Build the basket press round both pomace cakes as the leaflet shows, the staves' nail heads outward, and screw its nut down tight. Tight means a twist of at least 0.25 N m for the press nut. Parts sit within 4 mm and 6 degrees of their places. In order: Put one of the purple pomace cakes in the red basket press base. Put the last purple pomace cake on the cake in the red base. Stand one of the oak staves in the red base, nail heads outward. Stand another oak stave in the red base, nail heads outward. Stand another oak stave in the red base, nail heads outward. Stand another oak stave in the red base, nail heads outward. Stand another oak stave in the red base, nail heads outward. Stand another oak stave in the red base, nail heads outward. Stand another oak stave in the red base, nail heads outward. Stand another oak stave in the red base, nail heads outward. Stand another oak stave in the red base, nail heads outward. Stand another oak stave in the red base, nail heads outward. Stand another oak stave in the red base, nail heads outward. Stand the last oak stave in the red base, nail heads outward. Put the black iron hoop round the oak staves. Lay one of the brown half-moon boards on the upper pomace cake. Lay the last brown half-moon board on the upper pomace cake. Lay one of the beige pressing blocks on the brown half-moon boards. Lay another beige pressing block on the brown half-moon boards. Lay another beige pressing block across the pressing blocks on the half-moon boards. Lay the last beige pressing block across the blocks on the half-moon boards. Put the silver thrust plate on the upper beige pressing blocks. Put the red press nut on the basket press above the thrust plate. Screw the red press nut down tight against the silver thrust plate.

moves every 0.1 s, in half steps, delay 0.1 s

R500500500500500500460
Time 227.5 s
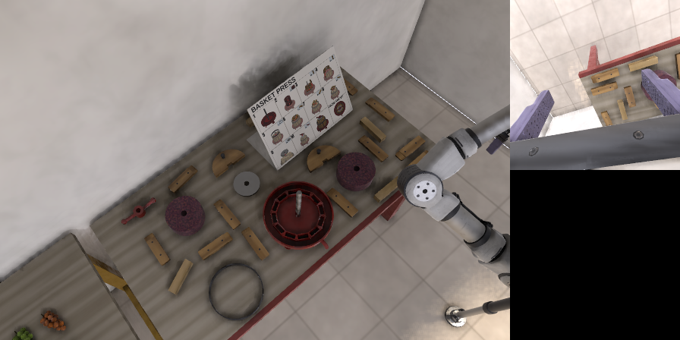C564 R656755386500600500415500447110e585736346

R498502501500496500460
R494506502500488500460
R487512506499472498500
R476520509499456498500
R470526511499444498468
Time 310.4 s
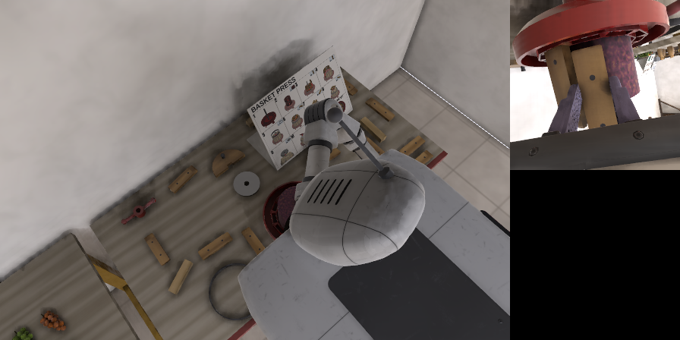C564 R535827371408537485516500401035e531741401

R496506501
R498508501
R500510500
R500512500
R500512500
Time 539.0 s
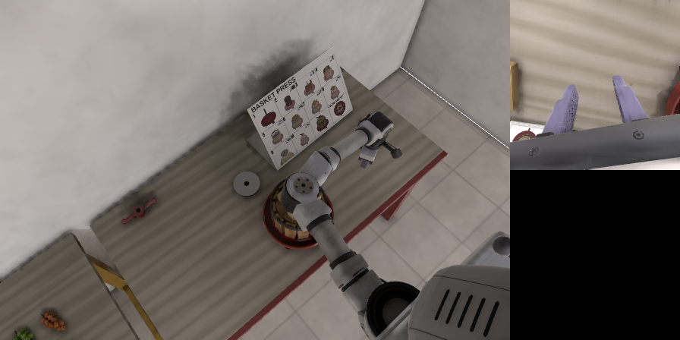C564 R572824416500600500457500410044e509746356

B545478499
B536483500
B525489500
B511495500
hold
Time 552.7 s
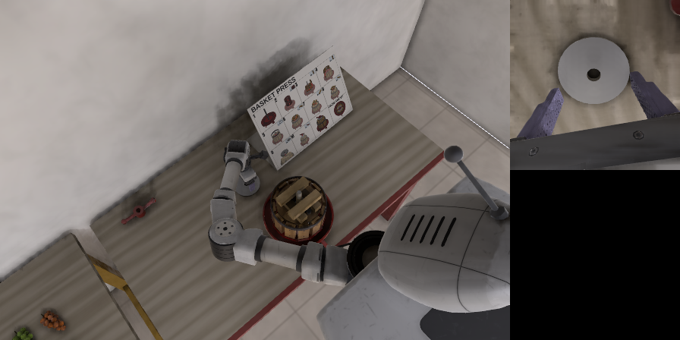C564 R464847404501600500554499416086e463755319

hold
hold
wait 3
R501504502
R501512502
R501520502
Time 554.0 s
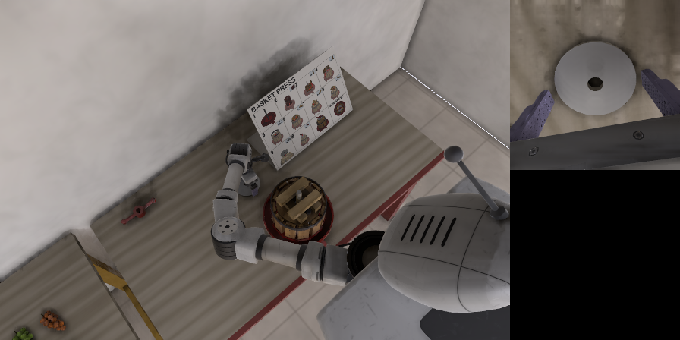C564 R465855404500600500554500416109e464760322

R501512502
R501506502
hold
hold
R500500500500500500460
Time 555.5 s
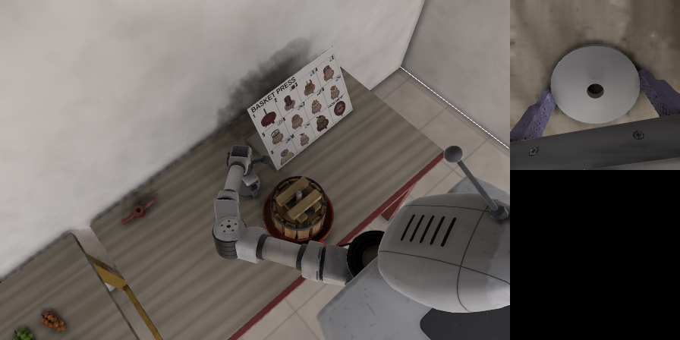C564 R465856404500600499554499416103e465761322

R502432499
R505398493
R508378491
R511372491500502500500
R514370491e494436474
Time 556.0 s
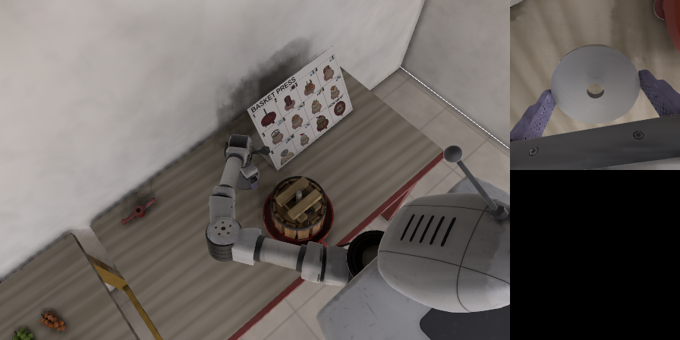C564 R466831403500600500554500416103e462746316

R517368492e498436476
R518366488500502500500
R522366482
R528370477500502500500
R534376472500504500500
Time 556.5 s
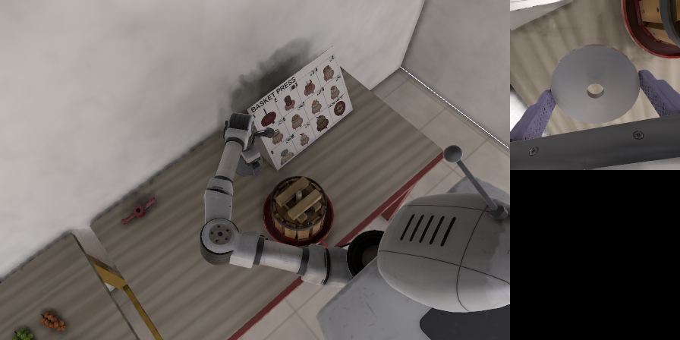C564 R472796399500600500552500415103e462727309

R549392463500504500500
R571414451500504500500
R588446437499506498500
R596476428499508498500
R601494421500508500500e494516458
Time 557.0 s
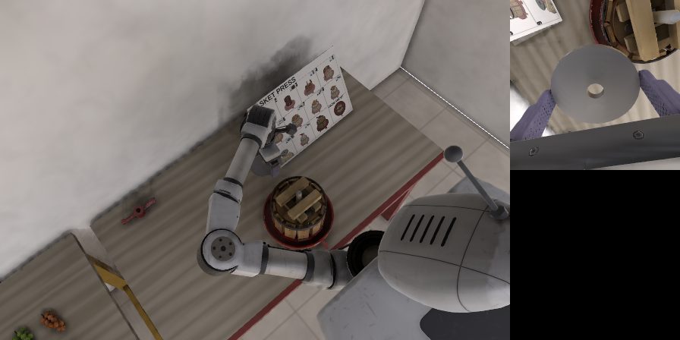C564 R492778384500600500548500412103e465715298

R601504418500506500500e491528464
R586520431499506498500e494518477
R567536449499506498500e497510490
R542538469e497510497
R519530485499502498500
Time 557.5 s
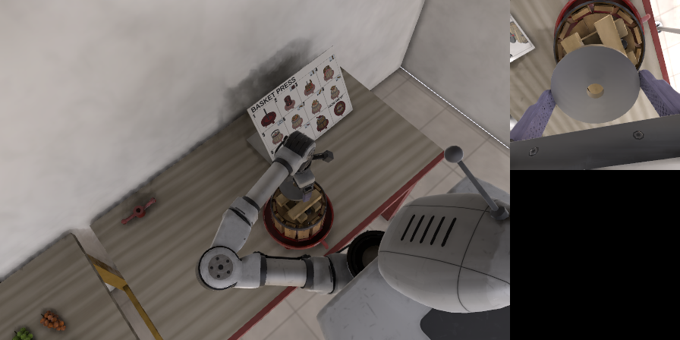C564 R512785368499600500543500410103e463720293

R506518495
R502510499
hold
hold
hold
R501500502
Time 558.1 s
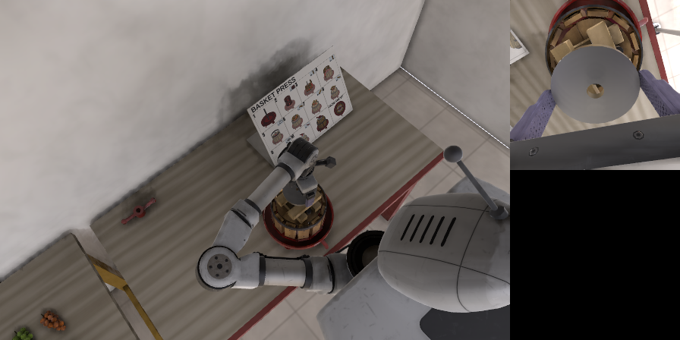C564 R512788368500600499543500410103e463722293

R501504502501500502500
R501506502
R501508502
R501508502
R500508500
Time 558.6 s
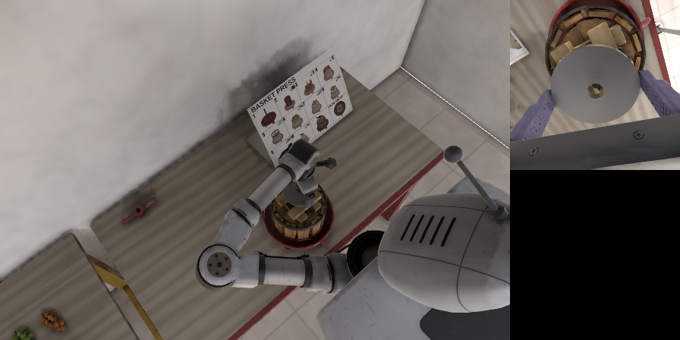C564 R513790368499600500543500410103e463722294

R500508500
R500508500
R500508500
R500506500
R500496500
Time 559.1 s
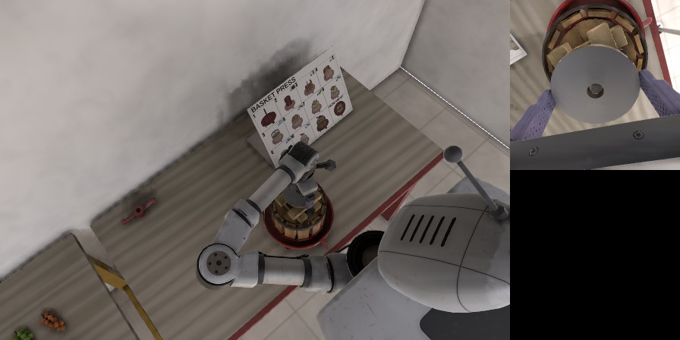C564 R513794368499600500543500410103e462724295

hold
hold
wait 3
R501494502
R500490500
R500486500
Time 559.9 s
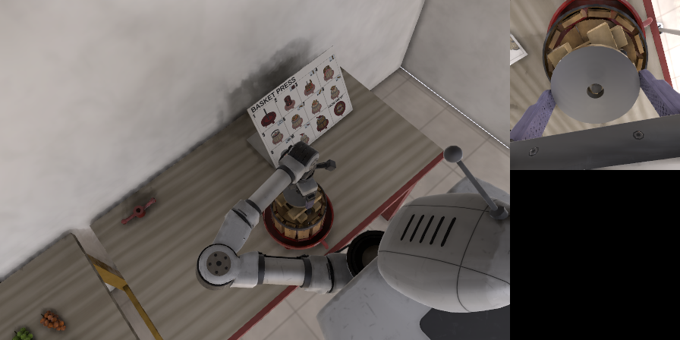C564 R513793368499600500543500410103e462723294

R500482500
R498480501
R498482501
R500486500
R500490497
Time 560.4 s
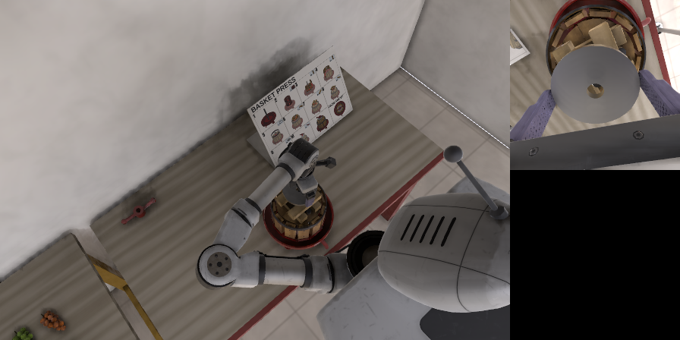C564 R513789368499600500543500410103e463722294

R500490497
R502490499
hold
hold
hold
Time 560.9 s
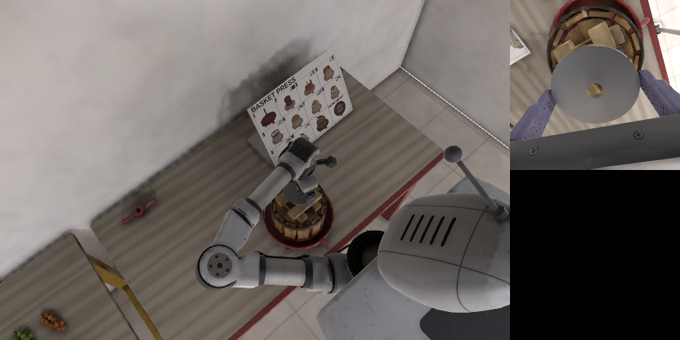C564 R513788368499600500543500410103e463721293

R500498500
R500502500
R500506500
R500508500
R500508500
R502508499
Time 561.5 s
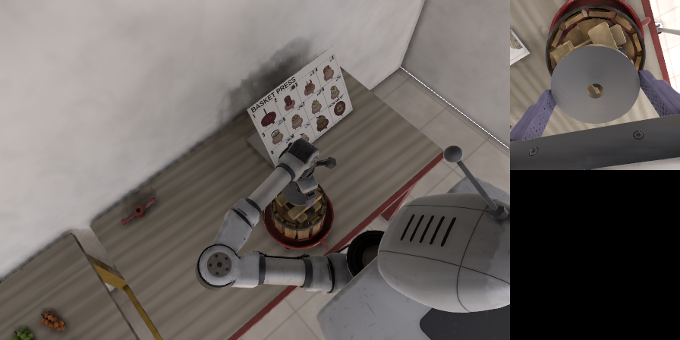C564 R513790368499600500543500410103e463722294

R502506499
R500506500
R500508500
R500508500
R500506500
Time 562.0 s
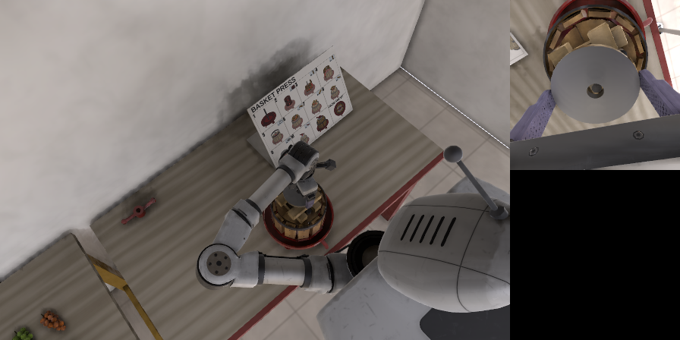C564 R513793368499600500543500410103e462724294

R500508500
R500510500
R500508500
R500506500
R500506500
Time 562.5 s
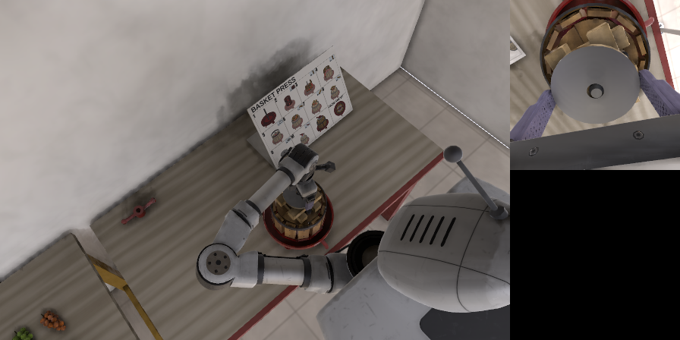C564 R513796368499600500543500410103e462725295

R500508500
R498508501
R498506501
R500506500
R501508502
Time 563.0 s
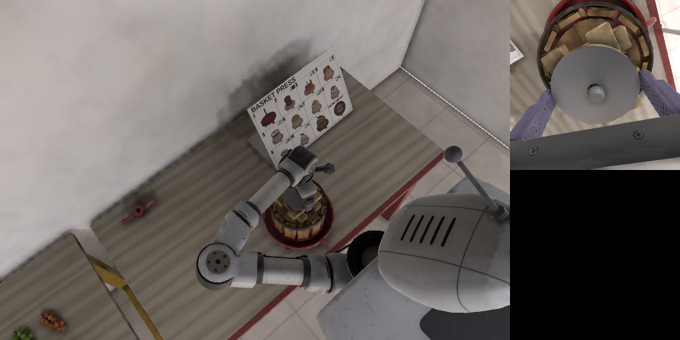C564 R512799368499600500543500410103e462726295

R501506502
hold
hold
R500500500
R500504500
R500496500500500500500
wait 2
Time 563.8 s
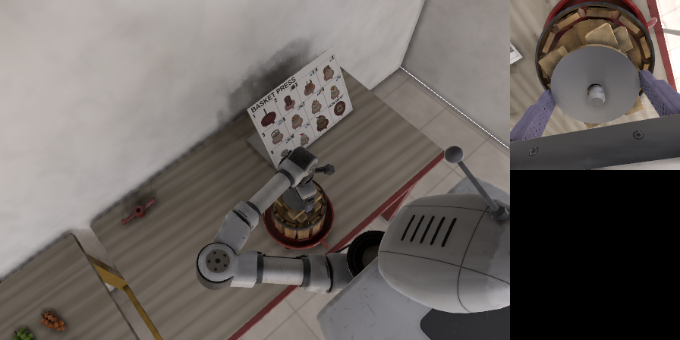C564 R513800368500600500543500410103e462727296

hold
hold
hold
R500500500500500500514
hold
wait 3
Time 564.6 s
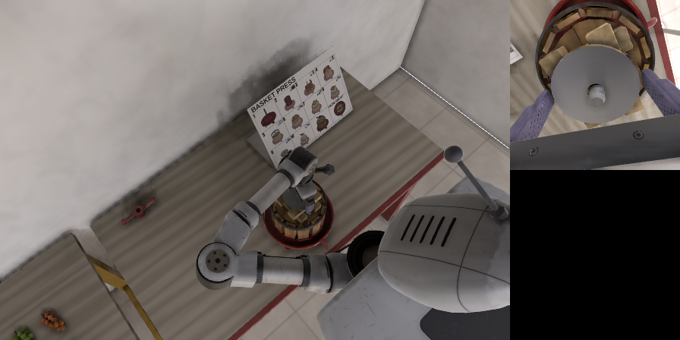C564 R513800368500600500543500410110e462727296

R500490500
R500478500
R500466500
R502458499
R502462499
